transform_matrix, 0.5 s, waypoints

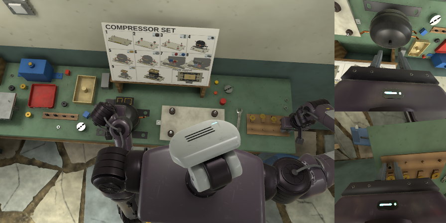R 367 -449 33, 0 0 -100, -1 100 0, 20. L 359 309 211, 41 0 -91, 0 100 0, 44. Base. Camera -20 76 1339, 32 2 -95, 6 -100 0
right matrix: -1.000 -0.005 -0.001 0.367 -0.005 1.000 0.002 -0.449 0.001 0.002 -1.000 0.033; gripper: 0.020
left matrix: -0.914 -0.002 0.406 0.359 -0.002 1.000 0.000 0.309 -0.406 -0.001 -0.914 0.211; gripper: 0.044
base: 0.000 0.000 0.000

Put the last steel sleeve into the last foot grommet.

right matrix: -1.000 -0.005 -0.001 0.367 -0.005 1.000 0.003 -0.449 0.001 0.003 -1.000 0.033; gripper: 0.014
left matrix: -0.914 -0.002 0.406 0.359 -0.003 1.000 -0.001 0.309 -0.406 -0.002 -0.914 0.211
